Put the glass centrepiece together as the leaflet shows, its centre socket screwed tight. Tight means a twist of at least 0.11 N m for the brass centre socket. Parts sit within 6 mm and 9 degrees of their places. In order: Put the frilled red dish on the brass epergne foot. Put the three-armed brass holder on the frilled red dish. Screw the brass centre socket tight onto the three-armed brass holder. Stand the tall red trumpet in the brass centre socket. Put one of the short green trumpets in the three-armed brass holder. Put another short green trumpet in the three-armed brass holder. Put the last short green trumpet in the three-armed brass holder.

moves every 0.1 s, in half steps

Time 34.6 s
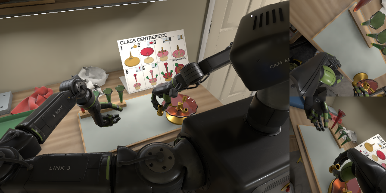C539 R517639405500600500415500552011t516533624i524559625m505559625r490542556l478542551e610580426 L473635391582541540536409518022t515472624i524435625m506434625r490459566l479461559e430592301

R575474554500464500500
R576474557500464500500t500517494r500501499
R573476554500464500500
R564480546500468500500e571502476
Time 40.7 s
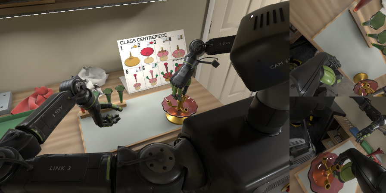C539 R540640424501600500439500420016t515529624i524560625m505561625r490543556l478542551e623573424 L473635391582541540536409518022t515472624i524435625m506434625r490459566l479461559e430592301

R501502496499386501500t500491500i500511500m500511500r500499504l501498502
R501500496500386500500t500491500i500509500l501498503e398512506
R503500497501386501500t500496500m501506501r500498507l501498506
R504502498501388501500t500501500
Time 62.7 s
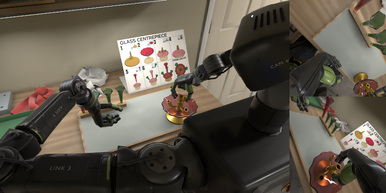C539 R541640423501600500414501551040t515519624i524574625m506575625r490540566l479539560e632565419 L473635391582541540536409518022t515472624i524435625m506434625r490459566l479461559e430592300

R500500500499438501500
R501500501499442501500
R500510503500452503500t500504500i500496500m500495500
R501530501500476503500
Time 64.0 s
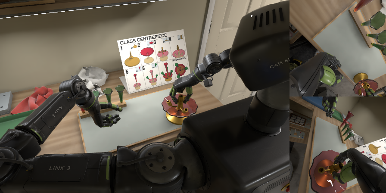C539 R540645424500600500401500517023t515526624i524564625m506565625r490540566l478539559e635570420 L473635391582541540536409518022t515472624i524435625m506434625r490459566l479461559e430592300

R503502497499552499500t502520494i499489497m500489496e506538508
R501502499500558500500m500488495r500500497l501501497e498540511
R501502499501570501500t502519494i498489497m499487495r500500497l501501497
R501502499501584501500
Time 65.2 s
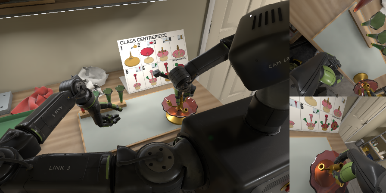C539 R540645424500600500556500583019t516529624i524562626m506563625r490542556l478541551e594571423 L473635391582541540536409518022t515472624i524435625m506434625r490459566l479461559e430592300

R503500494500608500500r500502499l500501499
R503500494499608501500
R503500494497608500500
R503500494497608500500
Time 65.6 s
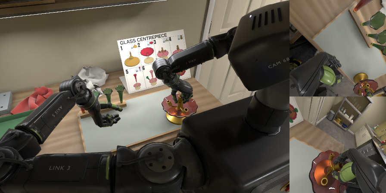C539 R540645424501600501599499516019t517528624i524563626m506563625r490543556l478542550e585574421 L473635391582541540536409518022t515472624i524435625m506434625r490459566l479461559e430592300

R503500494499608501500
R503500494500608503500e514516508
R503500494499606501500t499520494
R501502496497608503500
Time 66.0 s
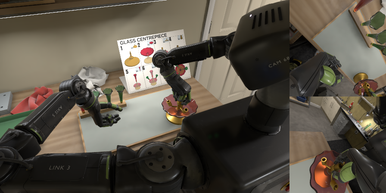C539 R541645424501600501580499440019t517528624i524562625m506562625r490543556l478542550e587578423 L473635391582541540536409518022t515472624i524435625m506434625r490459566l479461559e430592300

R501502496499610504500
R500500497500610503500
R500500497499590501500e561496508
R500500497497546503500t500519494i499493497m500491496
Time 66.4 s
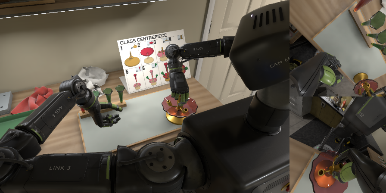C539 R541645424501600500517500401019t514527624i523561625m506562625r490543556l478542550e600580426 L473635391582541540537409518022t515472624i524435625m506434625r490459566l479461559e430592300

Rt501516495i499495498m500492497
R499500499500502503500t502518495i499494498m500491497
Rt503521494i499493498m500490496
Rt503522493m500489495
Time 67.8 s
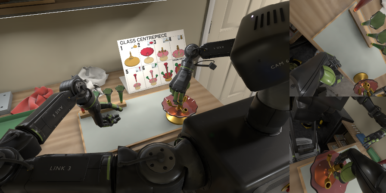C539 R541645424500600499447500415018t511528624i524560625m506563625r490543556l478542550e619578425 L473635391582541540537409518022t515472624i524435625m506434625r490459566l479461559e430592300

hold
hold
R501502499501546501500
R501502499501586501500e562462481
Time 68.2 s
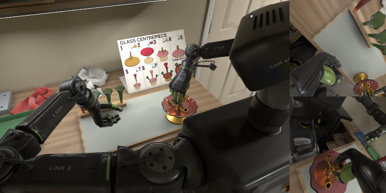C539 R540645424500600500436500423018t512528624i525561625m505562625r490543556l478542550e622577425 L473635391582541540536409518022t515472624i524435625m506434625r490459566l479461559e430592300

R501500499500564503500t509521493i497492497
R500500500499524501500
hold
Rt513521493
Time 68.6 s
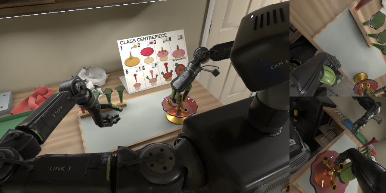C539 R541645424500600499417499444018t510528623i524560625m505563625r490543556l478542550e627573423 L473635391582541540536409518022t515472624i524435625m506434625r490459566l479461559e430592300

hold
hold
Rt507511498i499496499m500494498 L490490507503510508500
R500498500t499500500i500499500m500499500 L478478515508520518500
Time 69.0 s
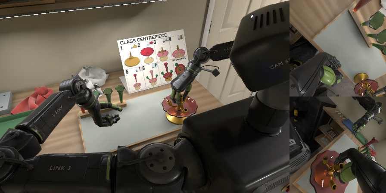C539 R541645424500600499417499444018t511528624i524561625m505563625r490543556l478542550e627573423 L473635391582541539537409517022t515472624i524435625m506434625r490459566l479461559e430592301

Rt499498500i500502500m500502500 L474474519509526522500
R501500499501494499500t500496500i500504500m500504500 L472474521508526524500
R501502499501454499500t502491500i500512500m500511500r500499502l500499501 L474474522508526524500
R501502499500412500500t503490500i500515500m500512500r500496504l501498505 L475474521509526522500
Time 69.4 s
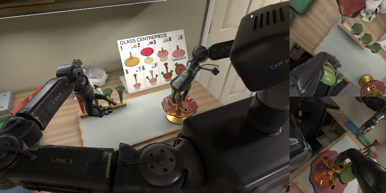C539 R540645424500600500420500439026t510525624i524565625m505566626r490543556l478542550e624574424 L466629395581553526554416503022t515472624i524435625m506434625r490459566l479461559e430589308

R501502499500392500500t503494500i499510500m501508500r500499505l500499504 L474474522509528522500
R501500499500390500500t503498501r500499503l501498504 L475474521508528524500
R501502496500390500500r499501504l501499504 L477472519508526524500
R501502496500390500500i500499500l501499504 L477472519509526522500
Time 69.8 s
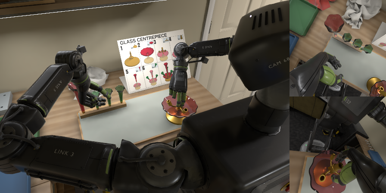C539 R540645424499600500497500400045t514517625i523577625m506576626r490541561l479539556e606580426 L459623400574567512568428483022t515472624i524435625m506434625r490459566l479461559e431586314

R503502497501390499500t501501500r500501503 L475474518509526522500
R503502497501390499500r500500502e419492484 L475478518509526522500e504482520
R503502497501388499500l500500501 L474480519509526522500e506478520
R504502498501388499500r500499501 L472482521508526524500t500502500i500498500m500499500e506484520
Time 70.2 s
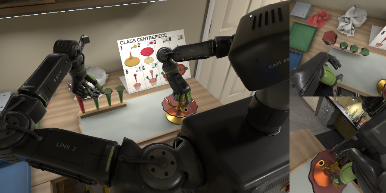C539 R540645424499600499572500431043t515518625i524576625m506576626r490541565l479539559e589579424 L453618404563578503573442464022t515472624i524435625m506434625r490459566l479461559e432582318

R504500498501390499500r500499501 L474484519508526524500
R501500499501390499500e473458483 L475486521511526524500t500507500i500493500m500493500
R503502500501390499500 L474490522511526524500
R504502498501390499500e504458490 L472492521508526524500t500506500i500494500m500494500
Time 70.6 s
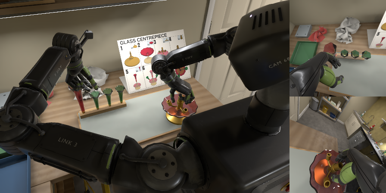C539 R540645424500600500600500507043t515518625i524576625m506576626r490540566l479539560e584572421 L446615409548588497573458446033t515477624i524429625m506429625r490459566l479461559e433580321

R504502498500392500500 L472494521508526524500t500507500i500493500m500494500
R503496500500398500500t500498500i500502500m500502500 L474494522509526522500m500495500
R504472498500426500500 L473496524509528522500t500509500i500491500m500491500
R501446499500456500500t500497500i500503500m500503500 L468500522509528522500t500505500i500495500m500495500
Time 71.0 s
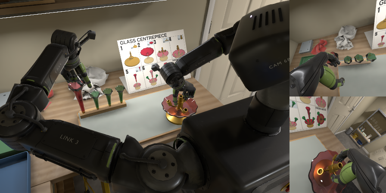C539 R541642424500600500570500571046t515517625i524577625m506578626r490540566l479539560e590565420 L438614414532595494566474430049t515485624i524421625m506421625r490459566l479461559e434580324

R490442502500468500500 L467502521509526522500t500510500i500491500m500490500
R478450506500466500500t500497500i500502500m500502500 L467504521511526524500t500505500i500496500m500496500
R465472511500464500500 L470502521511526524500t500511500i500490500m500490500
R454490514501464501500i500502500m500501500 L470502521508526524500t500504500i500496500m500496500
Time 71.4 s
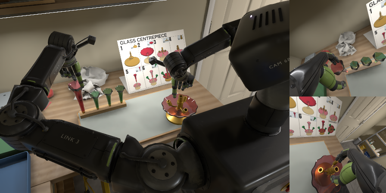C539 R536632425501600500549500587051t515514625i524580625m506580626r490540566l479539560e593559418 L430615419514599496553489416067t515494624i524412625m506412625r490459566l479461559e434581325

R445502515501464501500 L471502519509524522500t500511500i500490500m500489500
R445504515500466500500t500499500m500501500 L475502518508520518500
R444504513500464500500i500501500 L485502510505512513500t500506500i500494500
R445504512500464503500t500498500i500501500m500502500
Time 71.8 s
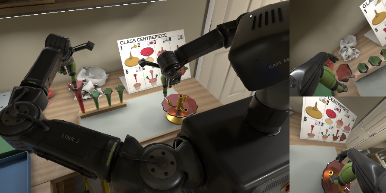C539 R523632429501600500524500597053t515513625i524581625m506581626r490540566l479539560e588561418 L423615423500600500541500409088t515505624i524402625m506402625r490459566l479461559e434582325

R447504513500464503500i500501500
R447504513501464501500t500498500i500502500
R444502513501464501500
R444502513499464501500m500501500
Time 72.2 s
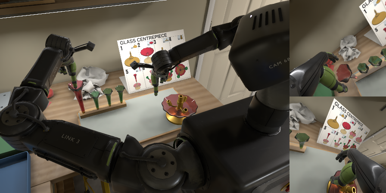C539 R510633432501600500497500600057t515511625i524583625m506583626r490540566l479539560e584563417 L423615423500600500541500409088t515505624i524401625m506402625r490459566l479461559e434582325

R447502513499464501500
R447504513501464501500t500498500i500501500m500502500
R445504515501464501500
R444504513500464503500i500502500m500502500
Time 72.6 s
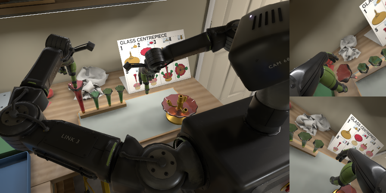C539 R497633435501600500470500595059t515509625i524584625m506584626r490540566l479539560e580567417 L423615423500600500541500409088t515505624i524401625m506402625r490459566l479461559e434582325

R445504515500464503500
R447504513501464501500t500499500
R447502513501466501500i500501500
R447502513500464503500t500498500i500501500m500501500
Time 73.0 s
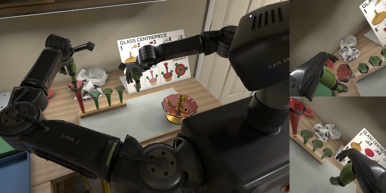C539 R486634438501600500448500585061t515509625i524585625m507585626r490540566l479539560e575572416 L423615423500600500541500409088t515505624i524401625m506402625r490459566l479461559e434582325

R445502512499464501500i500501500e471538492
R445504512499464501500i500502500m500502500e464554491
R450504513501466501500i500501500e460556487
R455504513501468501500e457552482
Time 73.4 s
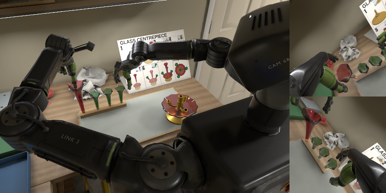C539 R472634441501600500425500566065t515507625i524587625m507587626r490540566l479539560e567582414 L423615423500600500541500409088t515505624i524401625m506402625r490459566l479461559e434582325

R473502505500482503500
R493502502500494503500
hold
R504500498500500500500
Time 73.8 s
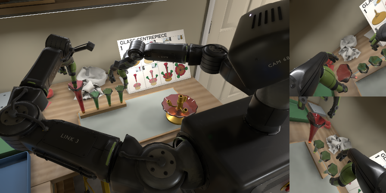C539 R468634442500600500419500559065t515507625i524587625m507587626r490540566l479539560e564586413 L423615423500600500541500409088t515505624i524401625m506402625r490459566l479461559e434582325

hold
hold
hold
hold
hold
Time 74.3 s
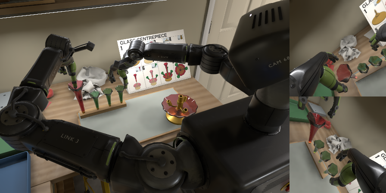C539 R468634442500600500419500559065t515507625i524587625m507587626r490540566l479539560e564586412 L423615423500600500541500409088t515505624i524401625m506402625r490459566l479461559e434582325

hold
R507500498 L506498500500502500500
hold
hold
hold
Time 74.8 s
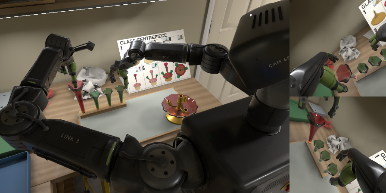C539 R469634442500600500419500559065t515507625i524587625m507587626r490540566l479539560e564586413 L424615423500600500540500408088t515505624i524401625m506402625r490459566l479461559e434582325

R504518498 L503522497
R504536498 L506544497t500493500i500506500m500506500
R504544501 L504548498t500487500i500512500m500512500
R501544501t500504500i500494500m500494500 L503536500t500488500i500511500m500512500
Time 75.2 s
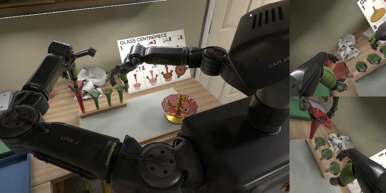C539 R469640442500600500419500559065t515507625i524587625m507587626r490540566l479539560e564589413 L424622423500600500540500408075t515498624i524408626m506408625r490459566l479461559e433584324

R501536499t500511500i500488500m500488500 L503520500t500488500i500511500m500512500
R504526496i500488500m500488500 Lt500489500i500511500m500511500
R506514497t500510500i500488500m500487500 Lt500496500i500502500m500502500r500500499
R504506498t500509500i500488500m500487500 Lt501491499i500503499m500502499r500500497l500500498
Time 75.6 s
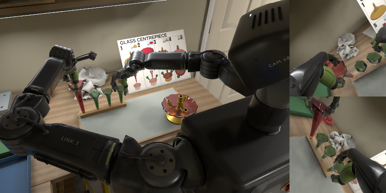C539 R469646442500600500419500559040t515518625i524573625m507573626r490540566l479539560e564592413 L424625423500600500540500408054t515488624i524419626m506420625r490459566l479461559e433585324

Rt500510500i500489500m500489500 L504500498t501485498i499506499m500505498
Rt500504500i500494500 L504502498r500500497l501500497
R503502497t500505500i500494500m500494500 Lt501486498i499510499m500509499r500500497
R504504498t501505498i499498499m500497498 Li499511499r500500497l501499498
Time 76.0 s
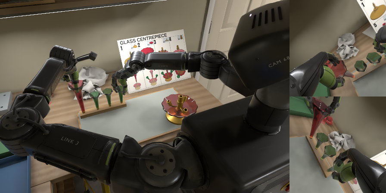C539 R469646442500600500419500559024t515524625i524564626m507564626r490540566l479539560e564592413 L424625423500600500540500408050t515484624i524419625m506420625r490459562l479460556e433585324

Rt501511497i499496498m499495497r500500498l500501498 Lt500486498r500500497l500500498
Rt502517495i499493497m499493496r500500497l501500497 Lr500500497l500500498
Rm499492497r500500497l501501497
Rt501512497r500500497l501501497 L503496497r500499497l500499498
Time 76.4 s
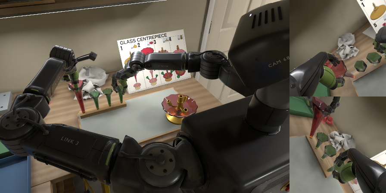C539 R469647442500600500419500559019t515529623i524563625m506563625r490540563l479539557e564592413 L424625423500600500540500408049t515484624i524419625m506421625r490460559l479460554e433585324

Ri498492498r500500497 L503478497
R503496497t500511497m500492497r500500497l500500498 L504460498
R506480497r500501497l500500498 L506450500r499499499l500499499
R506460497 L506450500
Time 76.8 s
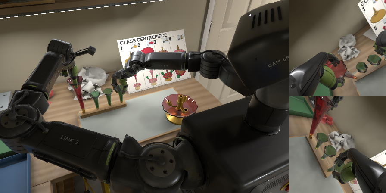C539 R469645442500600500419500559019t515528623i523563625m506563625r490541559l479540554e564591413 L424618423500600500540500408047t515484624i524421625m506422625r490459557l479459552e433583325

R506448497r500501497l500501498 L506468500
R504450498 L504490498i499508500r500499499
R504470498
Rt500512497i499493498r500501499l500501499
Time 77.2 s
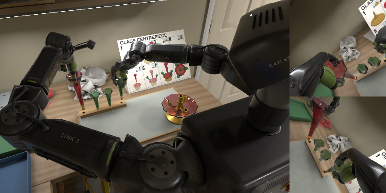C539 R469635442500600500419500559019t515528623i523562625m506563625r490541557l478541552e565586413 L424614423500600500540500408047t514484624i524420625m506422625r490458556l478458551e434581325

R503500500
hold
hold
hold
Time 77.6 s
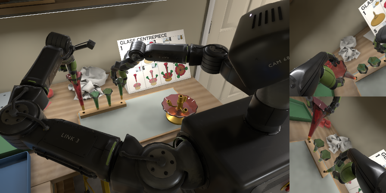C539 R469635442500600500419500559019t514528623i523562625m506563625r490542556l478542551e565586413 L424614423500600500540500408047t514484624i524420625m506422625r490457556l478458551e434581325

R537490499500502500500 L535492486500502500500
R571480500500504500500 L570482472501504501500
R596470505501506501500 L594472467501506501500
R605466505500508500500 L604470465501508499500
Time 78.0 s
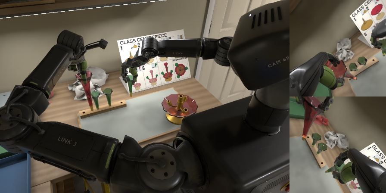C539 R484631443500600501421499562019t514528623i523562625m506563625r490542556l478542551e578582420 L439609418499600501537501407047t514484624i524421625m506422625r490457556l478458551e433580322

R609464506500508500500 L605474467501508499500
R608466505499506499500 L604476465500506500500e504478498
R609468506499508499500 L606476468500506500500e507472507
R609470506499508499500 L609474471500508500500
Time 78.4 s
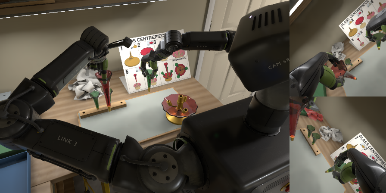C539 R507623445500600501425499566019t514528623i523562625m506563625r490542556l478542551e600577425 L462604411499600502532502405047t514484624i524421625m506422625r490457556l478458551e433576321

R611472508499508499500 L611474481501508499500
R612478506499506499500 L610476491500508497500
R611484505499506499500 L610472499499508499500
R611488505500508500500 L612472506500508500500
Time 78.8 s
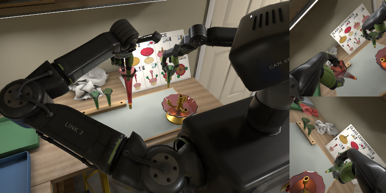C539 R528619446500600500428500570019t514528623i523562625m506563625r490542556l478542551e622575424 L483599410500600502527502404047t514484624i524421625m506422625r490457556l478458551e438570330

R612494503500508500500 L611472510500506500500
R612500503499508499500 L608474516500506500500
R611504505499506499500 L605476522503506500500e560460567
R611506505500506500500 L604480526501506499500e566462564
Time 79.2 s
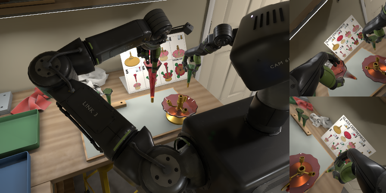C539 R555619448500600500433500574019t514528623i523562625m506563625r490542556l478542551e644578418 L509592415500600503522503403047t514484624i524421625m506422625r490457556l478458551e449561345

R609508503500508500500 L607478526501508499500
R606508503499508499500 L607478526t502486499
R595508504499506499500 L604476526503506500500
R577506503500504500500 L596480524503506500500
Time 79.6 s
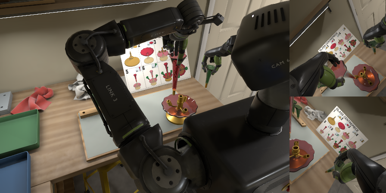C539 R577620449499600500437499577019t514528623i523562625m506563625r490542556l478542551e663583406 L533587421500600504517504402047t515484624i524420626m506422625r490457556l478458551e466555359

R542504501 L570498516503506500500
R513502498500502497500 L541514511
Rt499511498r499501499 L514520505
L501518501
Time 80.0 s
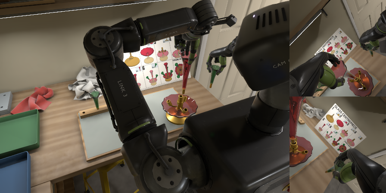C539 R580621450500600500437500578019t514528624i523562625m506563625r490543556l478542551e666584403 L541590424500600504516504401047t515484624i524420626m506422625r490457556l478458551e475554364

L499512499
hold
hold
hold
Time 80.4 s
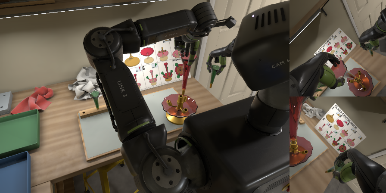C539 R581621450500600500438500578019t513528624i523562625m506563625r489543556l478542551e666584403 L541591424500600505515505401047t515484624i524420626m506422625r490457556l478458551e475555364

hold
hold
hold
hold
R496500496 L494502495t500486498
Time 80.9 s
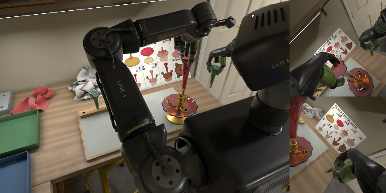C539 R580621450500600500438500578019t513528624i523562625m506563625r489543556l478542551e666584403 L541591424500600505515505401047t515484624i524420626m506422625r490457556l478458551e475555364

hold
R496502496t501512497
hold
L498500496
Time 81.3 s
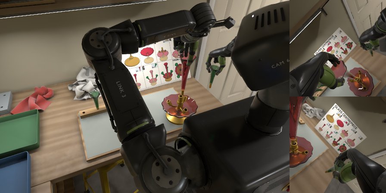C539 R580621450500600500438500578019t514528624i523562625m506563625r489543556l478542551e666584403 L540591424500600505515505401047t515483624i524420626m506422625r490457556l478458551e474555364

hold
L498502496
L496506496503500503500
L496510496
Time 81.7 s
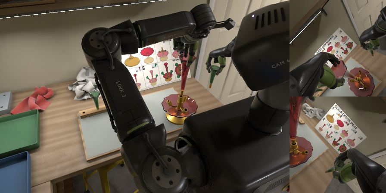C539 R580621450500600500438500578019t514528624i523562625m506563625r489543556l478542551e666584403 L540591424499600506515506401047t515483624i524420626m506422625r490457556l478458551e474555364

L497512494
L498512496
L499510499
L499510499
